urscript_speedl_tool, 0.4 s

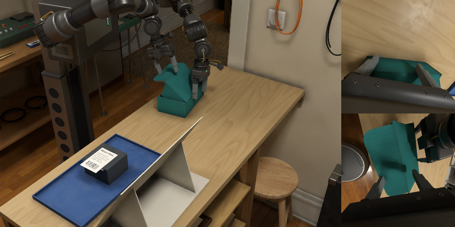R -24 858 1609, 29 95 -14, 85 -32 -42, 75. L 119 967 1590, -5 98 -19, -44 -19 -88, 100. Base. Camera 1879, -1 56 83, 100 1 0

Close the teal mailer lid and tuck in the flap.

speedl(in_tool([0.000, 0.001, 0.029, 0.00, -0.01, 0.00]), a=5) # right
rq_move(89) # right
speedl(in_tool([0.000, 0.000, 0.000, 0.00, 0.00, 0.00]), a=5) # left
rq_move(23) # left
set_base([0.000, 0.000, 0.000])
